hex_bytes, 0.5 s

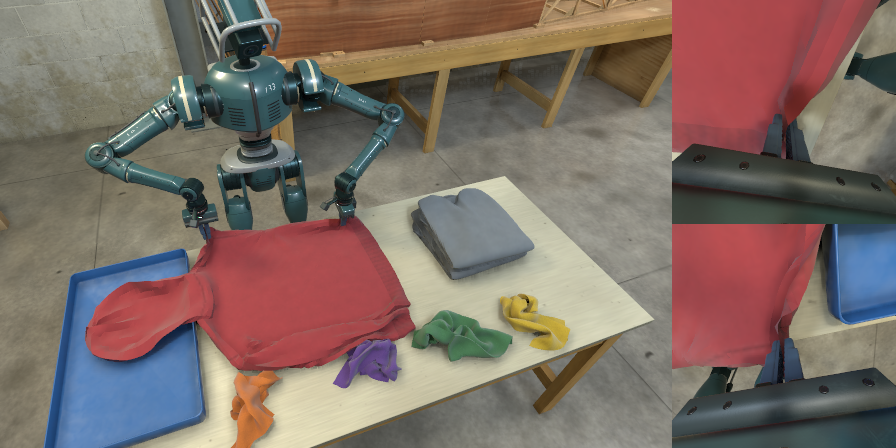R -466 1054 1016, 1 100 -3, -95 0 -32, 4. L 27 1099 1135, -3 99 10, -32 -11 94, 7. Base. Camera 1938, 0 70 71, 100 0 0

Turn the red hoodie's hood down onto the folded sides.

A9E7E97477F0591816FFF7F16F772B54D802800F53800800800
